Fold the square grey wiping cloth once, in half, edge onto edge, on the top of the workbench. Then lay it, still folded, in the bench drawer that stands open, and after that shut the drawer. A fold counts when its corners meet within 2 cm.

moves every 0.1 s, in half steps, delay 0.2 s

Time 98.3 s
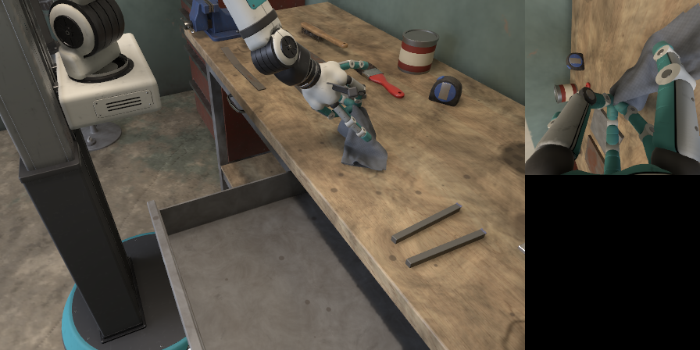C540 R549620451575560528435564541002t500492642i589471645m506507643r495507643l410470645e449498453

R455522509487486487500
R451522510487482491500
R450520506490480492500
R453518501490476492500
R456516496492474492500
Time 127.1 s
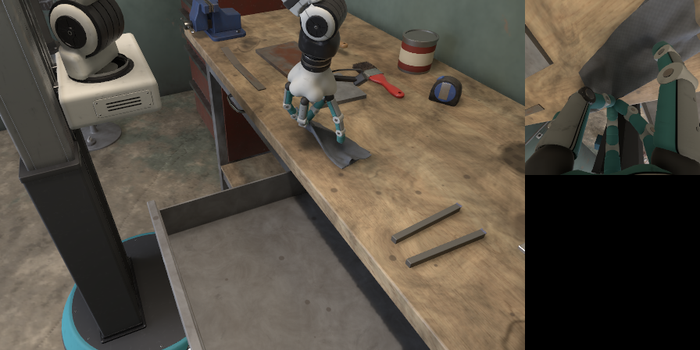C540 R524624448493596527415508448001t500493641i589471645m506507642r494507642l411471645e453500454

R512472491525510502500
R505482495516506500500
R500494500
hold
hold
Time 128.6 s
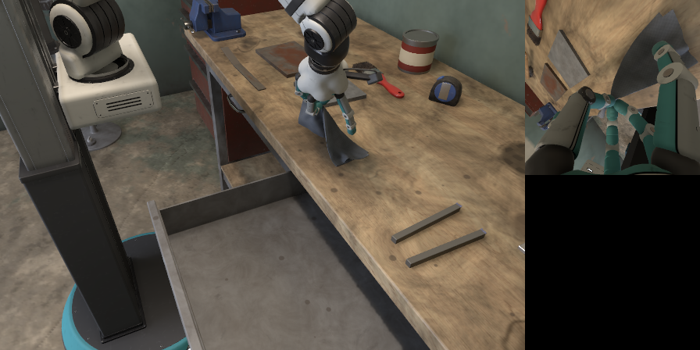C540 R532614447512584553408529474001t500493641i589471645m506507642r494507642l411471645e450500448

R519494504508528475500
R517498504506530476500
R514502505506530474500
R508506506506528474500
R500514508501524471500
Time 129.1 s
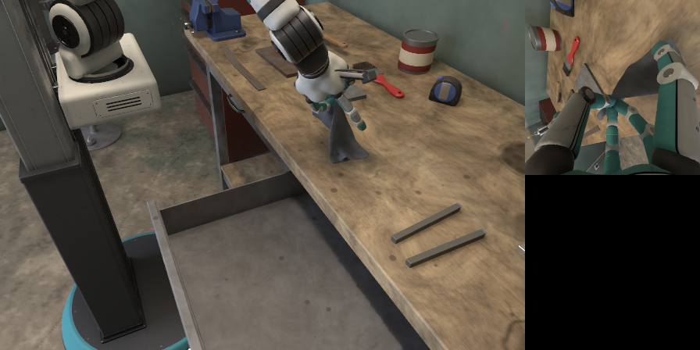C540 R539613448544573552414551502001t500493641i589471645m506507642r494507642l411471645e444497449

R491522513496520468500
R480530517494514466500
R469536516490510467500
R462538511486498475500
R459538508483486481500
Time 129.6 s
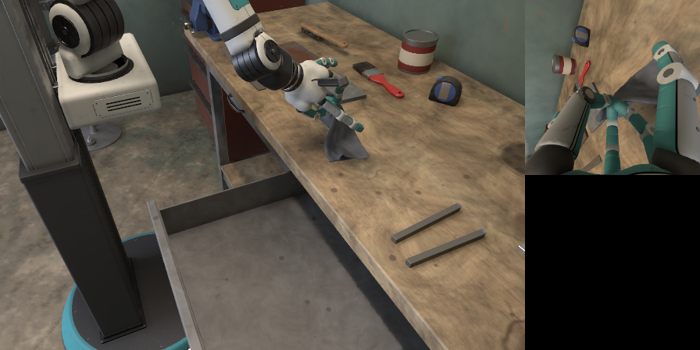C540 R538617450569559542431570515001t500493641i589471645m506507642r494507642l411471645e444497450

R458534504486478485500
R457530500488476486500
R457526494489474488500
R456524490489474490500
R462516487492476492500
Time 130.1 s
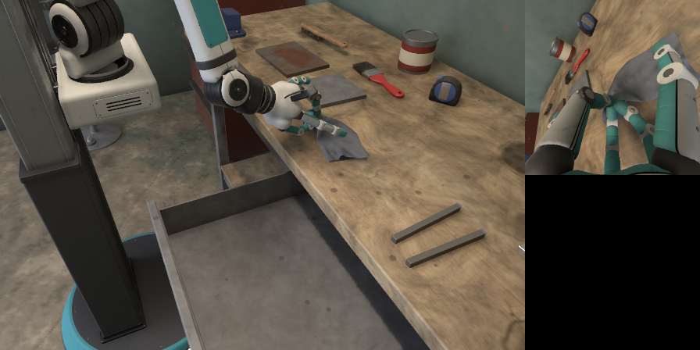C540 R528627452574551544444583498001t500493641i589471645m506507642r494507642l411471645e448501444

R470510487494478493500
R484506492497486497500
hold
hold
hold
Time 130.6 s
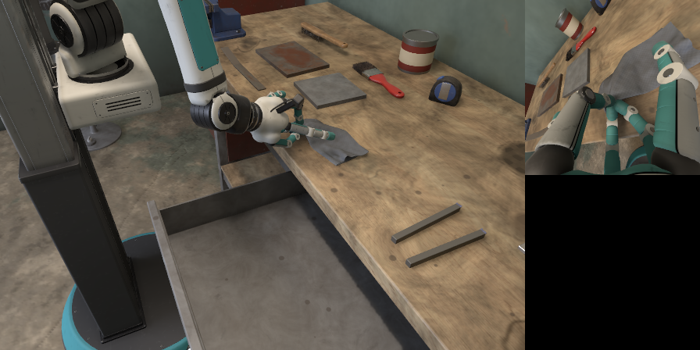C540 R519631449568549555452586482001t500493641i589471645m506507642r494507642l411471645e450505436

R498498500
hold
R493500498498496500500
R486500491498490500500
R480500484498486500500
R477502483500484498500
R478502485500484498500
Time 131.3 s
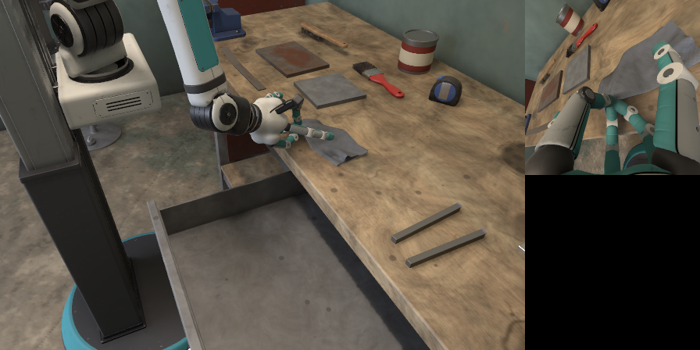C540 R517631448565550558453586479001t500493641i589471645m506507642r494507642l411471645e449505434

R478502485500484500500
R483500488500488500500
hold
R496500501
hold
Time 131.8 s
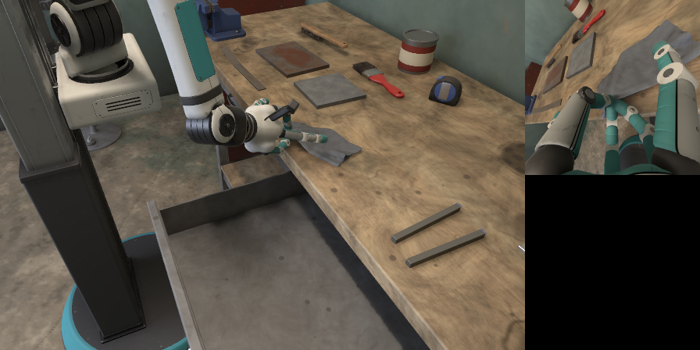C540 R512632445557549565457586473001t500493641i589471645m506507642r494507642l411471645e448507430

hold
hold
R500498500
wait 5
R500498502t500502499m498498499r503497498
R500496502t500500501m499500500r501499499
Rt500499501i502499499m500501501r501500500l498499499
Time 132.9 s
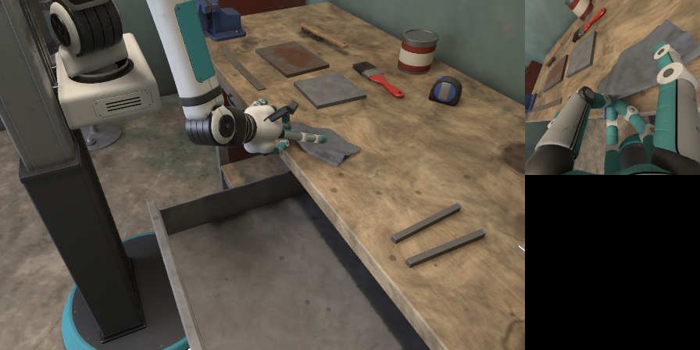C540 R512632445557550565457586473001t500493641i589471645m506507642r494507642l411471645e448507430

Rt500495503i510497495m502504502r498503502l488496494
R498498500t500490504i518495490m504507503r496507503l487496492
Rt500489504i517495489m504508503r495508503l480494485
Ri512496491
Ri507497493l490497492
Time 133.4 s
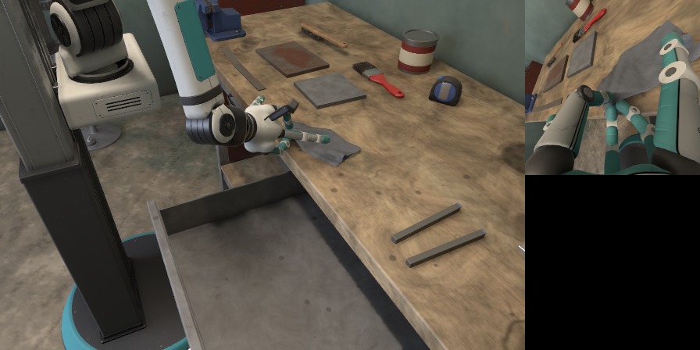C540 R512632445557550565457586473016t500484645i605466636m510513645r490512645l398467638e448506430

Rt500497501i508497493m503503501r498504501
R498496500t500496500i506498495m503503500l498499499
Rt500497500i503499498m502503500
Ri502500498
Ri501500499r499501500
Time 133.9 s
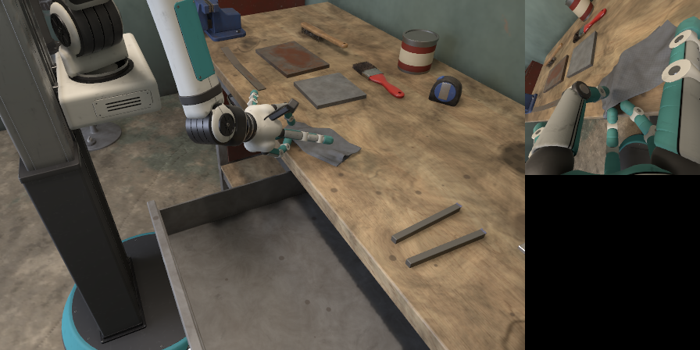C540 R512631445557550565457586473029t500477647i612463630m513518646r487518647l387463629e448506430

hold
R492490494t500497500i503499497m502503501r498503500
R481476480t500493500m504505501r496506500
R478458477495500503500t500497500m502502500r498502500
R484440483488500511500t500496500m503503500r497504500
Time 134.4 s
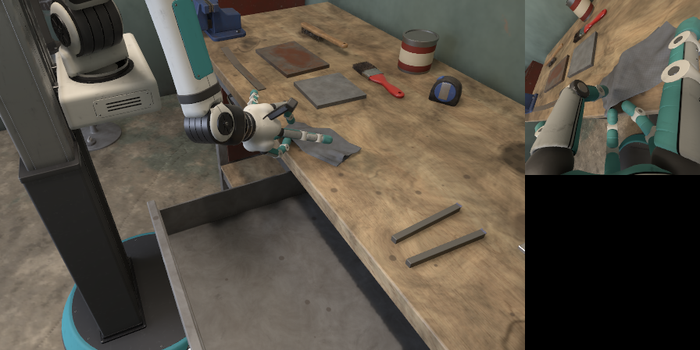C540 R511630444557550565457586473033t500475647i611464631m514520647r486520647l389464631e447506430

R497438497480496517500t500494500m504505500r496505500
R515450511474490519500t500491500m506508500r495508500
R529468518471482515500t500489500m506509500r494509500
R535486518469474509500t500489500m507510500r493509500
R540498519468470506500t500489500m507510500r493509500
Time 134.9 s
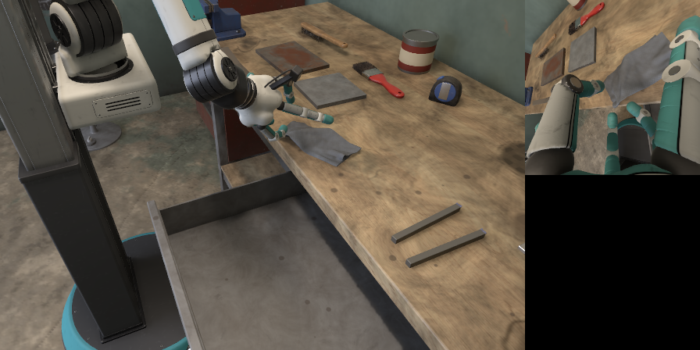C540 R511617442545568557449573454056t500463647i612464630m521529647r479529647l389464631e434494446

R541504523468470506500t500489500m507510500r493510500
R541506525468470506500t500489500m507509500r493510500
R541506525468470506500t500489500m507509500r493510500
R541506525470470505500t500489500m507509500r493509500
R541506525470470505500t500489500m507510500r493509500
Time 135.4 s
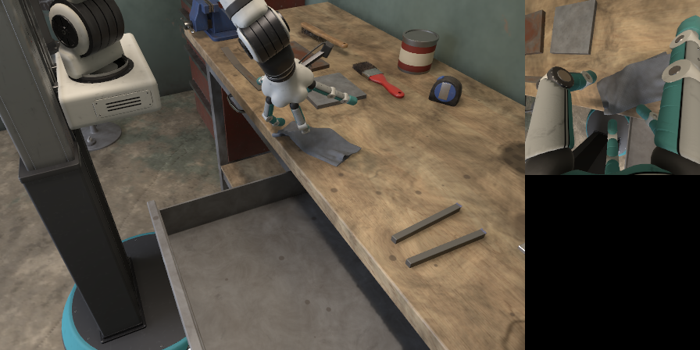C540 R522618448526586544463551423091t500446647i612464630m531543647r469543647l389464631e439494453

R541506525468470506500t500489500m507510500r493509500
R541508525468470506500t500489500m507510500r493510500
R541508525468470506500t500489500m507509500r493510500
R541506525468470506500
R539506524470472505500
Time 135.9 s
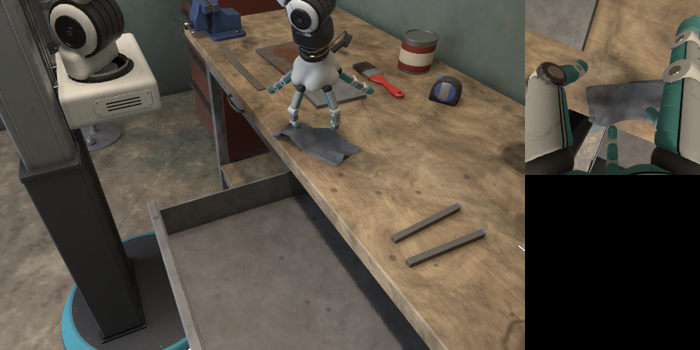C540 R533621454511597523486524404127t500428647i612464630m542558647r458558647l389464631e448497458

R534506523474476504500r499501499
R524504515482482502500
R510500506
R498498500498498500500
R496498499
